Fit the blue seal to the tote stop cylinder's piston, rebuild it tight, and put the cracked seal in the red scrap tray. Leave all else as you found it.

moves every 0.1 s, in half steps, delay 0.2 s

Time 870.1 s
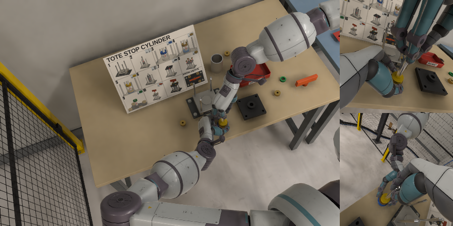C563 R522804399500600501443500418000t525546653i535569656m508565653e639713442 L520830398564564541554500416022t521472653i523415655m509444579e440730283

R496500498501398498500m500492496e403534487
R497500497499396497500t499521492e393522481
R499500497502396496500
R499500497503396497500e395498471
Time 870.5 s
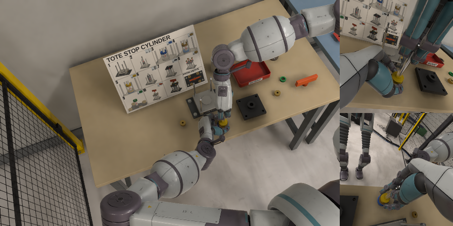C563 R521804399499600500505500400000t526547653i535570655m508564653e622722439 L520830398564564541554499416022t521472653i523415655m509444579e440730283

R499500497503396497500e399486468
R498500499503396497500e406482466
R498500499503396497500e418482467
R501500498503396497500t496521492m500496498e435476470
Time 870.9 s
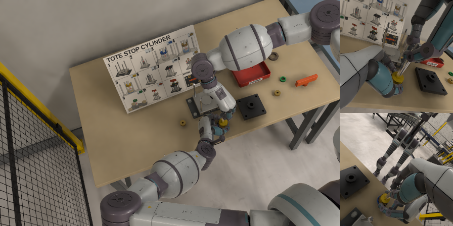C563 R521804399498600499573500432000t527547653i535570655m508562652e603721433 L520830398565564541554499416022t522472653i523415655m509444579e440730284

R501500498505396498500e448470474
R500500500504404500500
R500500500504438500500e477480488
hold
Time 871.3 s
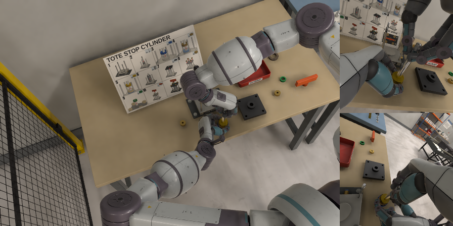C563 R521804398499600498600501505000t527547653i535570656m508563653e593716428 L520830398565564541554499416022t522472653i523415655m509444579e440730284

R500500500503496499500t494518493i497486495m500497498
R500500500t494514495i497488496m500499499
Rt495511496i497491497
Rt498504499i499497499m500499500
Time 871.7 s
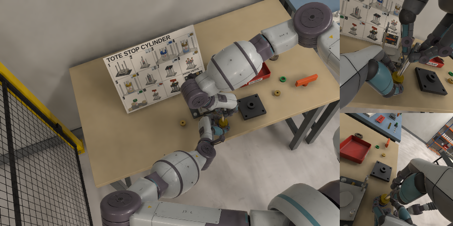C563 R521804399500600500600500509000t527547653i535571656m508563653e592715428 L520830398565564541554499416022t522472653i523415655m509444579e440730284

R500498500t500499500i500500499m500499500
Rm500501500
Ri499500500
Rt500500499i499501500m500502500
R500498500500506500500t500498500i499502500m500504500
R500500500500542500500t498493500i499507499m500512501e509508504 Lt501475493i503522494
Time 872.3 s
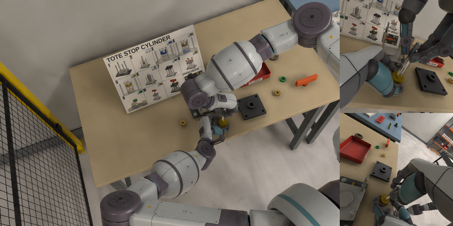C563 R521804399500600500600500510003t528544653i535573656m508564653e591715428 L520830398565564541554499416022t522472653i523415655m509444579e440730284

R500500500500582500500t495488500i499510499m501518501
R501500503500600500500t493487499i499507499m501514501e539528521
R503504503500604500500t496494500m500506501e552526526
R501500503499604502500t498501500i500499500e564518529 L500498500
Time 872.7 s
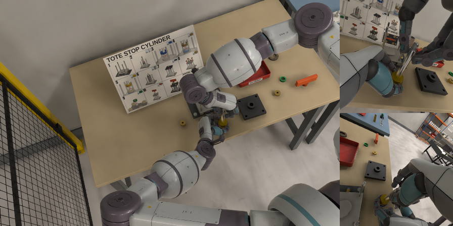C563 R521804398500600501595500470024t524535653i534581655m509579654e596719430 L520831398565564541555499416021t521471653i522415655m509444579e440730284

R501498503497604501500
R502500501497604501500t500503500e589512531
R502500501497604501500
R501498503498604504500e606496528
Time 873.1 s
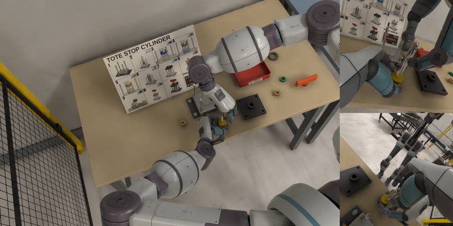C563 R521804398501600502540501408027t521534653i534581655m509582654e611722436 L520830398565564541554499416021t521471653i522415655m509444579e440730284

R502500501498604504500e605486523
R502498501498604504500e601472517
R502498501498602504500
R502498501498590504500e572446505
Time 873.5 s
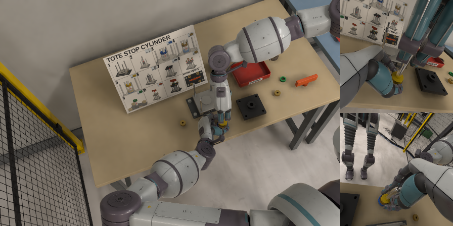C563 R521804399502600501474502404026t522534653i534581655m509582654e631718441 L520830398565564541554499416021t520471653i522415655m509444579e440730284

R501498498498576506500
R500498500500566504500e519412491
R501500498501552503500
R501498498501538503500
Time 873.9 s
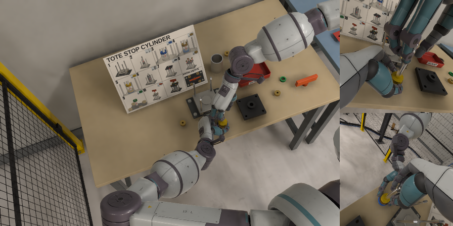C563 R521804399502600500422501438026t522534653i534581655m509582654e640703441 L520830398565564541554499416021t520471653i522415655m509444579e440730284

R501500498499530502500e472424479
R502498501499530502500e463420474 Lt504477494
R502500501502530501500e471434477
R503504497500528500500
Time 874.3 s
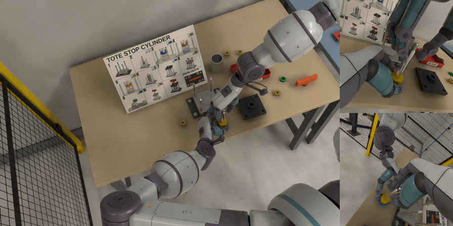C563 R521804399501600500407501463026t522534653i534581655m509582654e635686436 L520830398565564541554499416021t520471653i522415655m509444579e440730284

R498496499500528500500e519528510
R500500500500540500500e548586529
R501502503502552501500
R501500503502558501500
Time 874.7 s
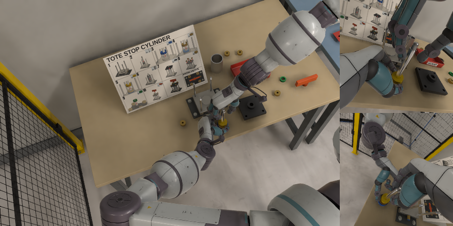C563 R521804398501600500401501484026t522534653i534581655m509582654e638690438 L520830398565564541554499416021t521471653i522415655m509444579e440730284

R498496499502568501500e505568513
R499500497502582501500
R498500499502594501500e447550501
R499498502503600499500
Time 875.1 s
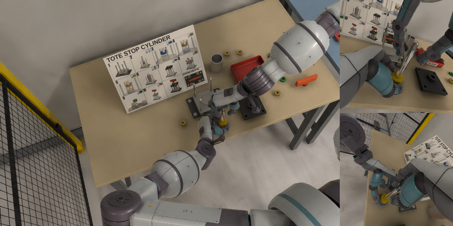C563 R521804399501600499408501539026t522534653i534581655m509582654e640707441 L520831398565564541554499416021t521471653i522415655m509444579e440730284

R499500497503602499500e395532486
R500506496503604497500e384524481
R499500497503604497500e381512473
R499500497502604496500e394522472
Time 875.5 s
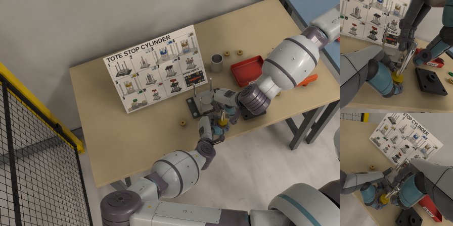C563 R521804399498600498460501592026t522534653i534581655m509582654e622714439 L520831398565564541554499416021t521471653i522415655m509444579e440730284

R502502496501602494500e396508464
R502502496501602494500e406498465
R500500496502586494500e423480467
R502502496501548494500
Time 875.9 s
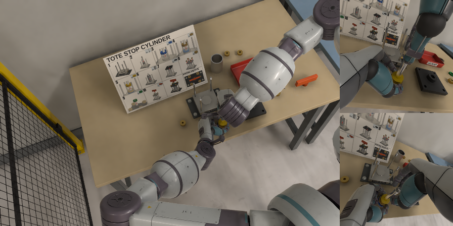C563 R521804399498600499535502594026t522534653i534581655m509582654e602716433 L520830398565564541554499416021t521471653i522415655m509444579e440730284

hold
R503502499499502497500
R503500499
hold
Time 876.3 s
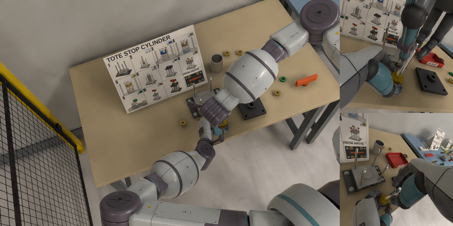C563 R521804399500600500554500584026t522534653i534581655m509582654e597714431 L520831398565564541554499416021t521471653i522415655m509444579e440730283

hold
R500502500i500499500m500499500
Rt500503500i500496500m500496500
R500502500t500504500i500495500m500495500
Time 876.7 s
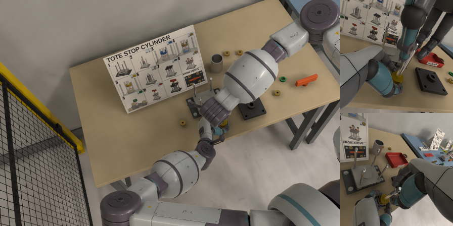C563 R521804399500600500554500584026t522534653i534581655m509581654e597714431 L520830398565564541554499416021t521471653i522415655m509444579e440730284

Ri500495500m500495500
Rt500503500i500495500m500495500
Rt500503500i500495500m500495500
Rt500503500i500495500m500495500
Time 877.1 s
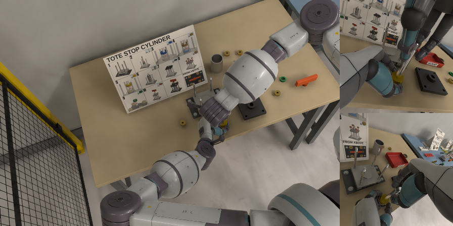C563 R521804399500600500554500584017t522538653i534575655m509576654e597714430 L520830398565564541554499416021t521471653i522415655m509444579e440730284

Rt500503500i500495500m500495500
Rt499504500i500494500m500495500
Rt499499500i500499500m500495500
Rt500501500i499498499m501500500
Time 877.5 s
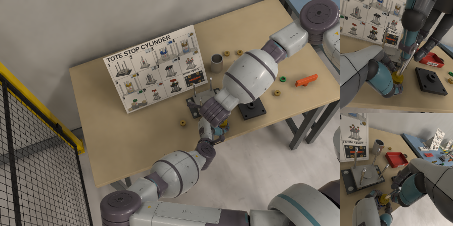C563 R521804399500600500554500584008t522541653i534570655m509570655e597714430 L520830398565564541554499416021t521471653i522415655m509444579e440730284

Rt501510497i499495498m500497498
Rt502517495i498491497m500494496
R501500498500494500500t502517495
R500500500500458500500i498491497m499494497e516472504
R502500501500418500500
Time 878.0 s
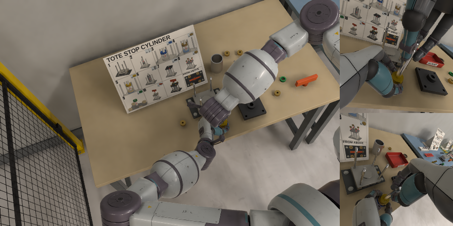C563 R521804399500600500553500585004t522543653i534568655m509567654e597714431 L520830398565564541554499416021t521471653i522415655m509444579e440730284

R502500501500400500500t501516495i498489496m499494497e559450519
R504500500499396502500t501518494i497488495m500494497e579454525
R502500501499396502500t500520493i497487495m500494497e591458526
R503500499499396502500t501521493m500493497e599464523
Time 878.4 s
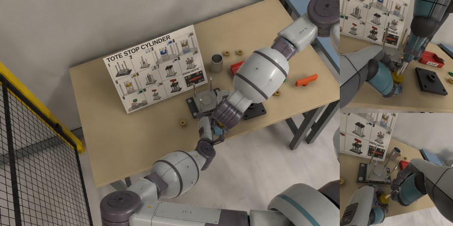C563 R521804399501600500498500600002t523544653i535568655m508565653e608704434 L520830398565564541554499416021t522471653i522415655m509444579e440730284

R500500500499396502500i496486495
R503502499497396501500e607476519
R504502500497396503500e593468511
R502500501497400503500
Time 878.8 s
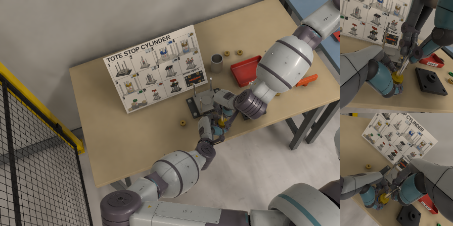C563 R521804399502600501429500571002t523544653i534569655m509565653e627697438 L520831398565564541555499416021t521471653i522415655m509444579e440730284

R500500500497412501500t498520492i497483493m499496498
R500504500496426500500e490424476 L498502499
R499502497496434500500
R498500499497450501500t497518493
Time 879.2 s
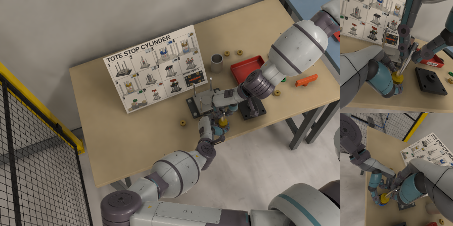C563 R522804399501600501401501510000t525546652i535569655m508563652e634685436 L520831398564564541555499416021t521471653i522415655m509444579e440730283

R497500501498472499500t499518493i496487495m500495497
R501500503498484499500e461452470
R501500503500488500500t498514495i496489496m500496498e492490494
R501500503500488500500t498511496i497490496m501498499e514518513
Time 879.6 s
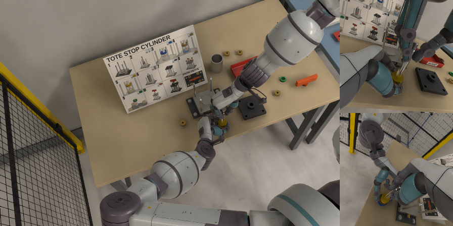C563 R521804398501600500402501479000t525547652i535569655m508563652e623669428 L520830398565564541554499416021t521471653i522415655m509444579e440730283

R500500500500488500500e523528518
R499500497500488500500
R501500498500486500500m500497499e535546526
R501500498500486500500t497512496
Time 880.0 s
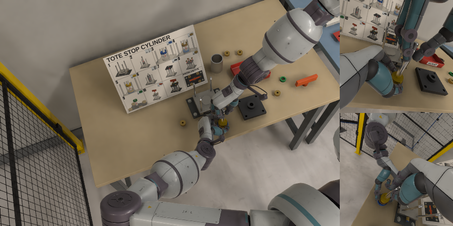C563 R521804399500600500405500470000t526546652i535569655m508563652e627675431 L520830398565564541554499416021t521471653i522415655m509444579e440730283

R500500500500486500500
R500500500500486500500
R500500500498488499500
R501500498498488499500
